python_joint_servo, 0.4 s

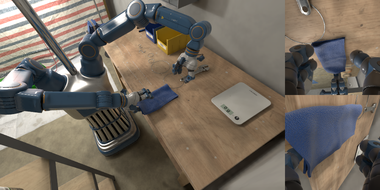R joints -8 69 38 92 -39 12 -30, 443 286 54, 6 77 -64, 4 63 77, 85, tips 0 -55 116, 15 53 117, -15 53 117. L joints 65 46 52 59 146 -87 -27, 445 521 114, 3 -33 -94, 100 -6 5, 56, tips 0 40 116, 15 -38 117, -15 -38 117. Torso joints 161. Camera 825 170 642, -58 18 -80, 47 87 -14
right.servo_j([-0.133, 1.196, 0.665, 1.608, -0.685, 0.213, -0.524])
right.gripper.move(0.085)
right.move_thumb(0.000, -0.055, 0.116)
right.move_index(0.015, 0.053, 0.117)
right.move_middle(-0.015, 0.053, 0.117)
left.servo_j([1.134, 0.797, 0.900, 1.023, 2.546, -1.524, -0.473])
left.gripper.move(0.056)
left.move_thumb(0.000, 0.040, 0.116)
left.move_index(0.015, -0.038, 0.117)
left.move_middle(-0.015, -0.038, 0.117)
torso.move(0.161)

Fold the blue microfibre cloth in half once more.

right.servo_j([-0.046, 1.222, 0.721, 1.665, -0.707, 0.131, -0.575])
right.gripper.move(0.050)
right.move_thumb(0.000, -0.037, 0.116)
right.move_index(0.015, 0.033, 0.117)
right.move_middle(-0.015, 0.034, 0.117)
left.servo_j([1.134, 0.796, 0.900, 1.024, 2.546, -1.524, -0.473])
